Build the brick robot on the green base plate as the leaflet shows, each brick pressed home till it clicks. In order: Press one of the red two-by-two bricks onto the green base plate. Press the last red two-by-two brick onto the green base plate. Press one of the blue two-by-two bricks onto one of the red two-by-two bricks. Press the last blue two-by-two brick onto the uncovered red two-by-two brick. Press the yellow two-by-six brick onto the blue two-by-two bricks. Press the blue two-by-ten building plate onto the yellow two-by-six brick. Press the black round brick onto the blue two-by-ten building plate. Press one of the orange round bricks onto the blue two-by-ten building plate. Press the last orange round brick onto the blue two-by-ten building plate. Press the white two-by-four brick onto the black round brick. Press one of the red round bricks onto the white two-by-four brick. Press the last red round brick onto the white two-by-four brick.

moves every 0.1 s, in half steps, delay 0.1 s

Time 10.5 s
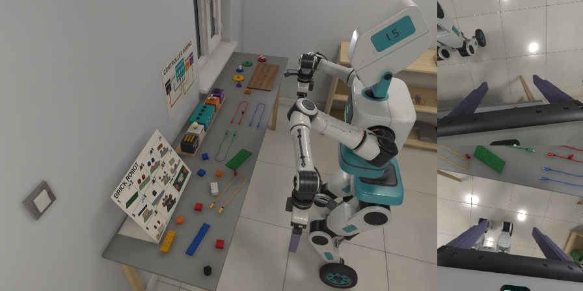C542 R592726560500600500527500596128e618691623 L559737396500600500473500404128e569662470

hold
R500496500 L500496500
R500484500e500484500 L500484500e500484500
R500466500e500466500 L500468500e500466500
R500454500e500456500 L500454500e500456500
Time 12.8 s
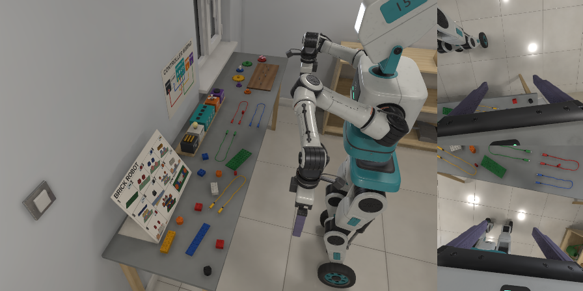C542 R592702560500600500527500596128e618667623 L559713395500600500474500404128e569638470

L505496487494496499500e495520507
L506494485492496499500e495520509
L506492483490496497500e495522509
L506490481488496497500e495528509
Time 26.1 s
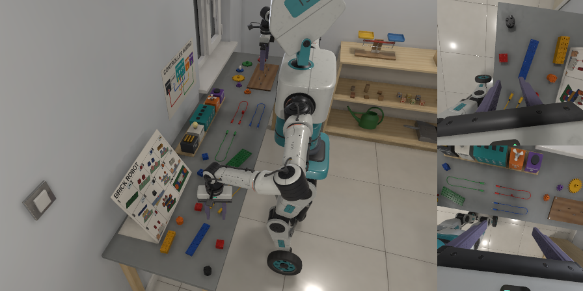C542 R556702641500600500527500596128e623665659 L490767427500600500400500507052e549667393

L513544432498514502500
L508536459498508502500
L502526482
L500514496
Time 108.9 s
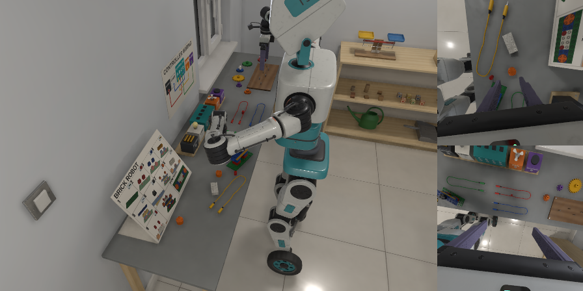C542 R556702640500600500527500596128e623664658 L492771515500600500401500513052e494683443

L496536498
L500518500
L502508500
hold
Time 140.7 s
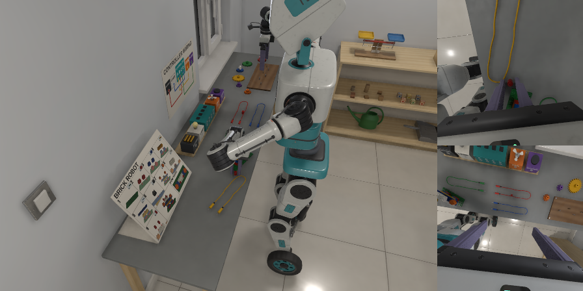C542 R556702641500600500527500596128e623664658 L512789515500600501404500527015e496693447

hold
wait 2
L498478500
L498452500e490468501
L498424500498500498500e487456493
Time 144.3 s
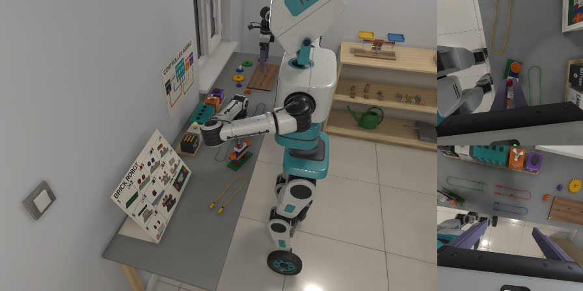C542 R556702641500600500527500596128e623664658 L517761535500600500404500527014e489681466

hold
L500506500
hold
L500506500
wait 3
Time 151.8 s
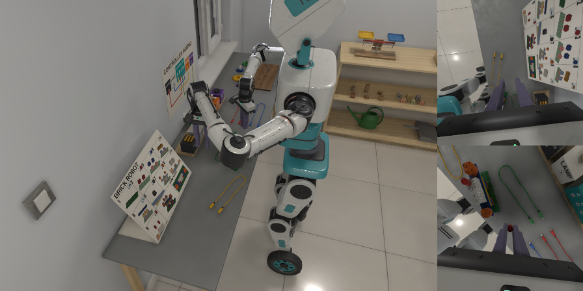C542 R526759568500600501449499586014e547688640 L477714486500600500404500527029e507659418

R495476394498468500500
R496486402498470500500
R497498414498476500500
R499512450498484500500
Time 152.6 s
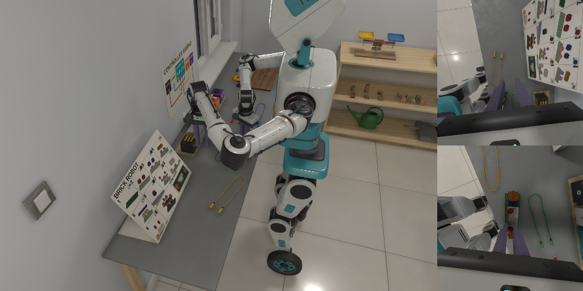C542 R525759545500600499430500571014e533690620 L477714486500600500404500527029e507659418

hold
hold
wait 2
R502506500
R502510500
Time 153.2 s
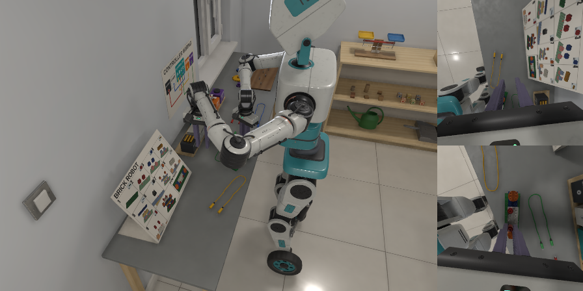C542 R525760545500600499430500571014e533691620 L477714486500600500404500527029e507659418

hold
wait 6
R500502500
R500504500
R500506502
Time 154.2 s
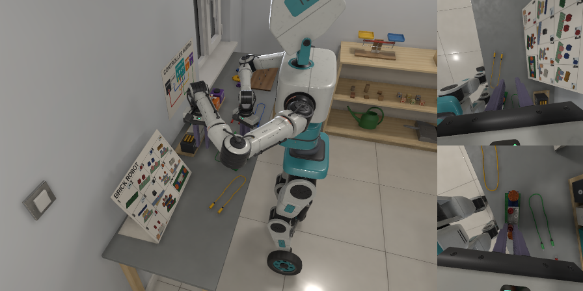C542 R525761545500600499430500571014e533691620 L477714486500600500404500527029e507659418

R500508500
hold
hold
R500504500
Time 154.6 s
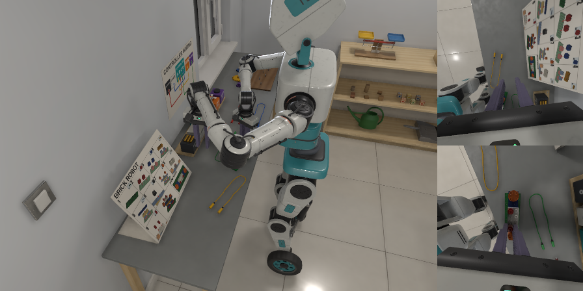C542 R525761545500600499430500571014e533691620 L477714486500600500404500527029e507659418

R500506500
hold
R500508500
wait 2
R500500500500500500515
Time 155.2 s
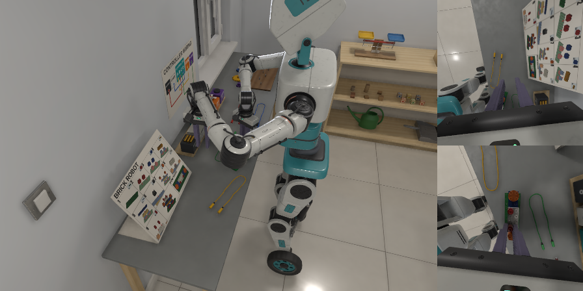C542 R525761545500600499430500571014e533691620 L477714486500600500404500527029e507659418

hold
hold
hold
hold
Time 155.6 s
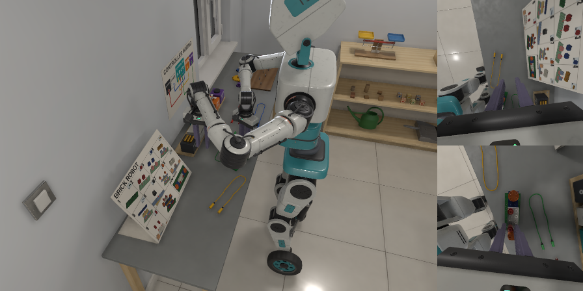C542 R525761545500600500430500571029e533691620 L477714486500600500404500527029e507659418

hold
R500490500
R502470502502500500500
R506450519
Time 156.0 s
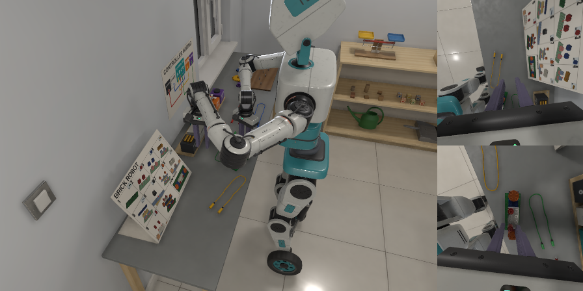C542 R525759545500600500430500571029e532690620 L477714486500600500404500527029e507659418

R513434547
R520434572500500500531
R525444590
R526454594
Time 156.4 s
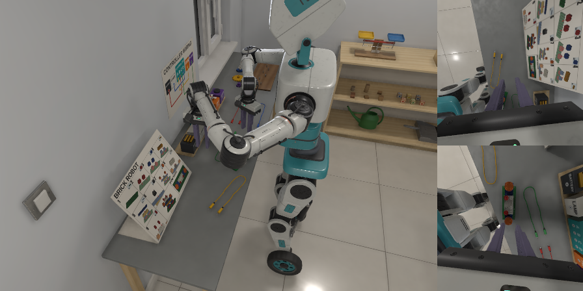C542 R529745559499600500430499571029e539681633 L477714486500600500404500527029e507659418

R524460590
R521468570
R515480545
R506490523
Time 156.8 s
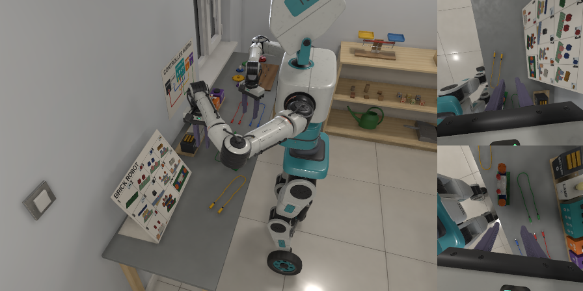C542 R534738574499600500430500571060e552676647 L477714486500600500404500527029e507659418

R503494514
hold
hold
hold
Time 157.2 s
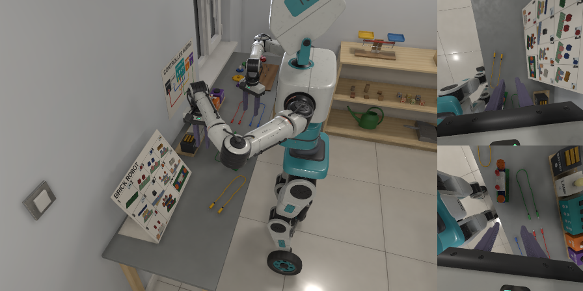C542 R534737576499600500430500571060e553676648 L477714486500600500404500527029e507659418

hold
hold
hold
hold
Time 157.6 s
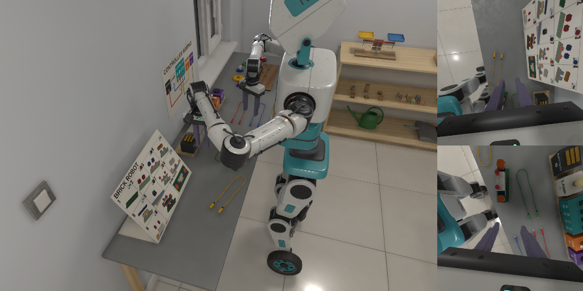C542 R534737576500600500430499571060e553676648 L477714486500600500404500527029e507659418

hold
hold
hold
hold
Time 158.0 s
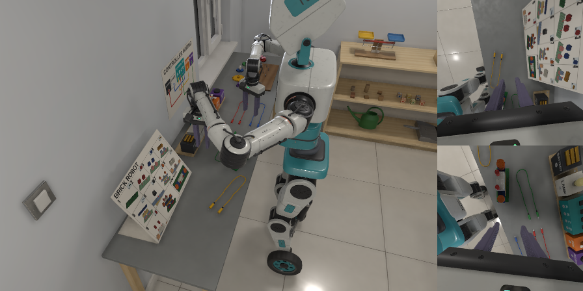C542 R534737576500600500430499571060e553676648 L477714486500600500404500527029e507659418

done
